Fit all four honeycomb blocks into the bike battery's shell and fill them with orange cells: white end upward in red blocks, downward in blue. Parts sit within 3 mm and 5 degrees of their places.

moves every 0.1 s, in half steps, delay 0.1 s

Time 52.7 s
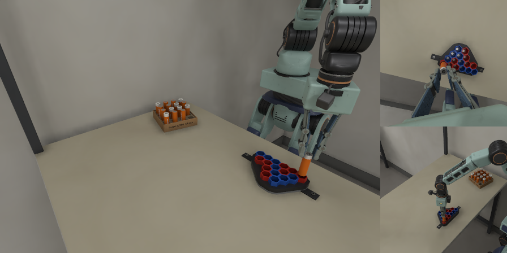C530 R579581370500600501406500533020e597459438

R500508500
R500510500
R500510500
R500510500
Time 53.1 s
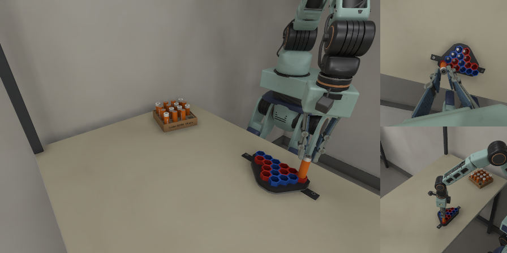C530 R579583370500600501406500533020e597460437

R500510500
R500510500
R500510500
R500510500
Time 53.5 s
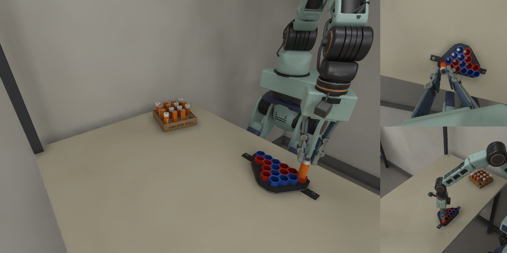C530 R579586370500600501406500533020e597461436

R500510500
R500510500
R500510500
hold
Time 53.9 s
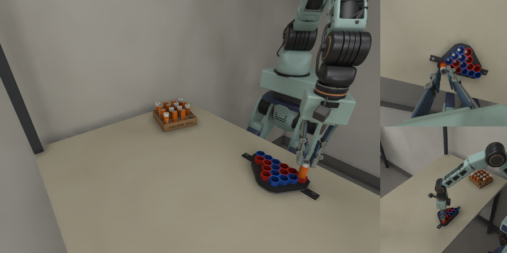C530 R579588370500600501406500533020e596462435

hold
R500502500497500501512
hold
hold
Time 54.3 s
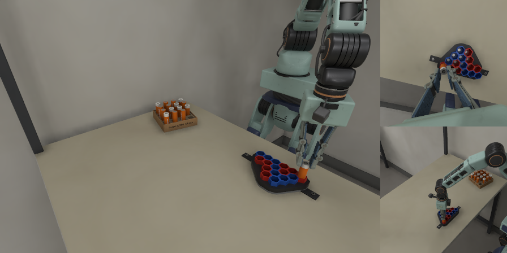C530 R579589370500600500406500533020e596462435

R500500500
hold
hold
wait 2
R500484500
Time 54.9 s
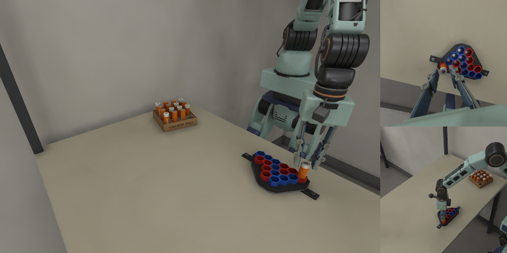C530 R579589370500600500406500533032e596462435

R498468503
R481456519
R462452538
R445460555
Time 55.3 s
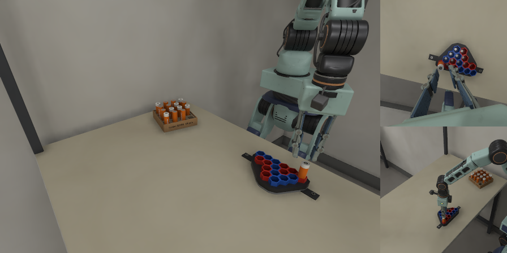C530 R576581373500600500406500533032e596459439

R432476571
R424488577
R421494578
R424496577
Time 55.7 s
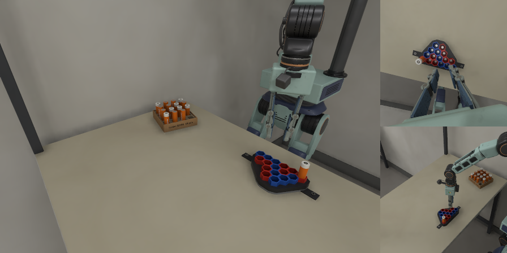C530 R560576388500600499406500533032e592452449

R425498576
R424498577
R423500579
R423500579
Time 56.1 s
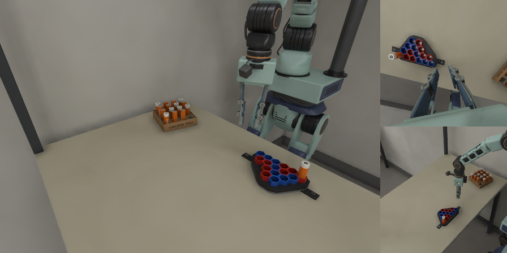C530 R543576405500600499406500533032e586450457

R425498576
R425498576
R424498577
R424500577
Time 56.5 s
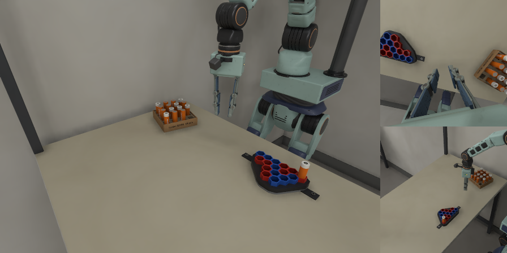C530 R526576422500600499406500533032e580449464

R422500576
R424500577
R424500577
R424508577
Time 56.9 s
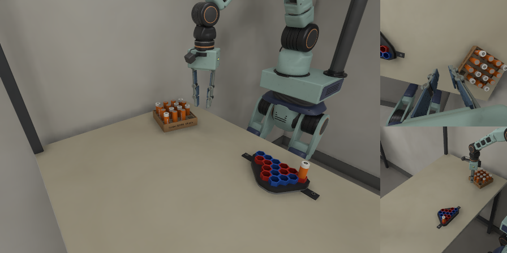C530 R509576439500600499406501533032e572451469

R426516574502500501500
R439528561e457524504
R455534545
R475532525
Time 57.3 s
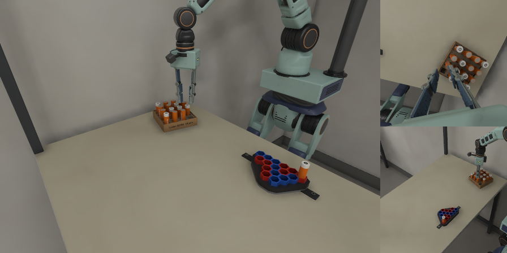C530 R494580453501600499406501533032e562456472

R491526511
R500514500
R501504498
hold
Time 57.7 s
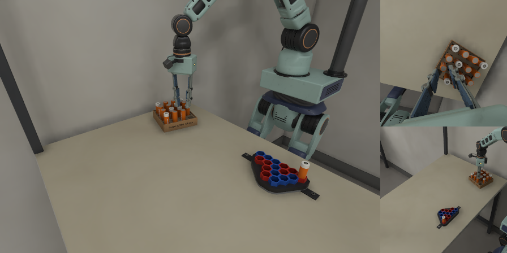C530 R492585456500600500406500533032e558459472

hold
hold
R500514500
R500526500
R498526499
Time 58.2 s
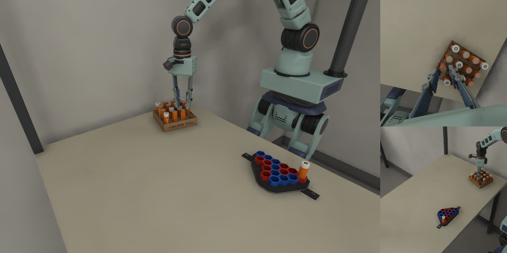C530 R492587456500600500406500533032e558459471

R498518499
R501510498
R500504500
hold
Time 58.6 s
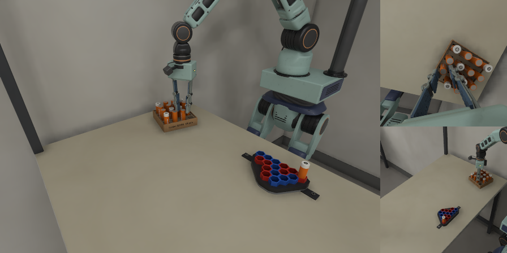C530 R492590455500600500406500533032e555461471

R500500500
R500500500500500500479
hold
R500500500
hold
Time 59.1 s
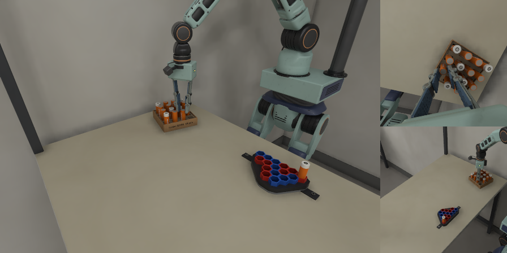C530 R492590455500600500406500533021e555461471

hold
hold
hold
hold
R500486500
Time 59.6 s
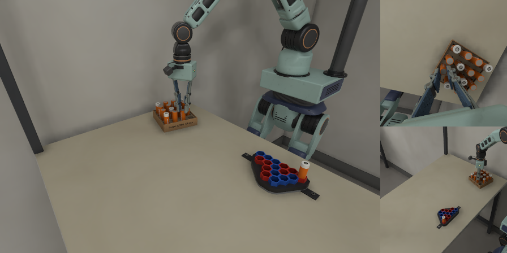C530 R492590455500600500406500533020e555461471

R501468498
R502452497
R507446493
R528458470
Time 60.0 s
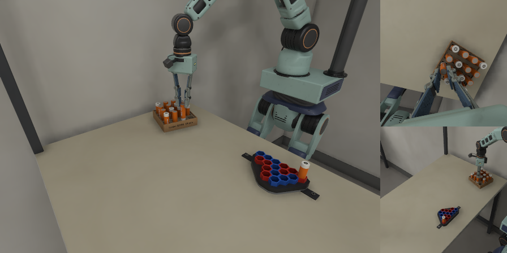C530 R492582455500600500406500533020e559458472

R549474448
R565488430
R570498421
R572502418
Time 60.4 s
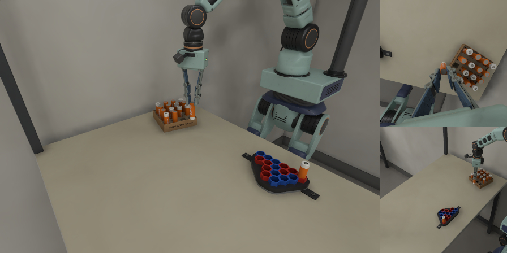C530 R504577443499600500406499533020e567453470

R575500417
R576500420
R573500421
R572500418
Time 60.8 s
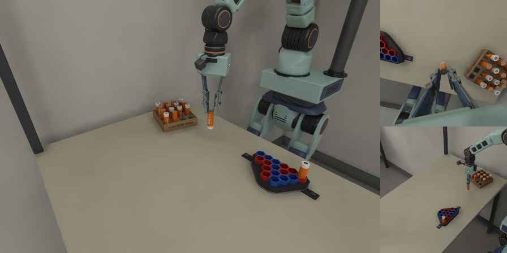C530 R521578425500600500406500533020e575451464

R572500418
R574500419
R573500421
R573500421
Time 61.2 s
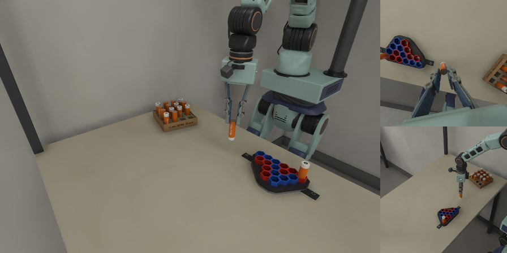C530 R537578407500600500406499533020e582451458

R574500419e531510465
R574500419e530512462
R573502421
R571504419
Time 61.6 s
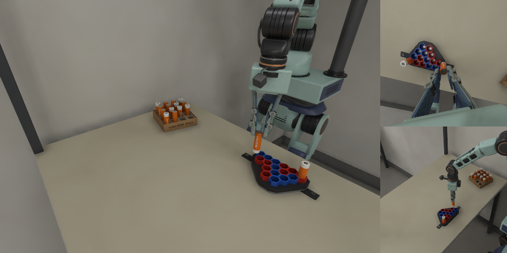C530 R553578389500600501406499533020e588453450

R573508421
R562510430
R552512443
R535512463
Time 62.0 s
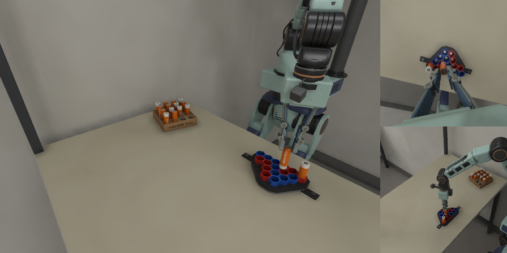C530 R568580374500600501406499533020e593458441

R520508479
R509504489
hold
hold
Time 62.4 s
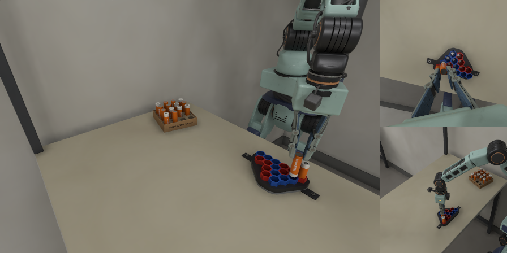C530 R572582369500600500406500533020e594460437

hold
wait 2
R499502497
R499506497
R499510497
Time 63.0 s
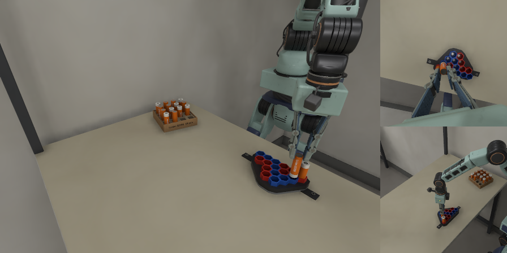C530 R572582369500600500406500533020e594460437

R500510500
R500508500
R500508500
R500510500
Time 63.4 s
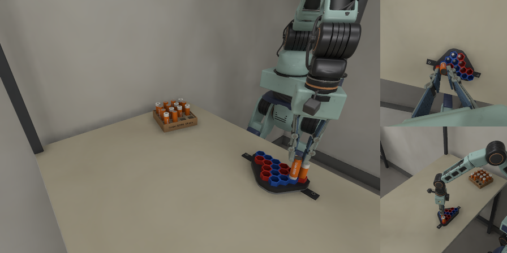C530 R572584369500600500406500533020e594461436

R500510500
R500510500
R500508500
hold
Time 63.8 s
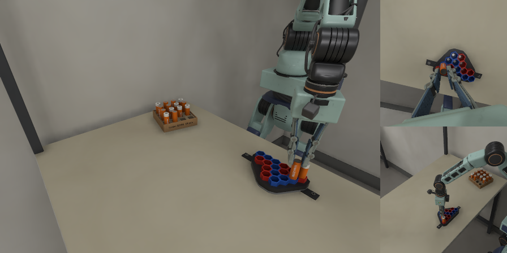C530 R572586369500600500406500533020e594462435

hold
hold
R500500500500500500512
hold
hold
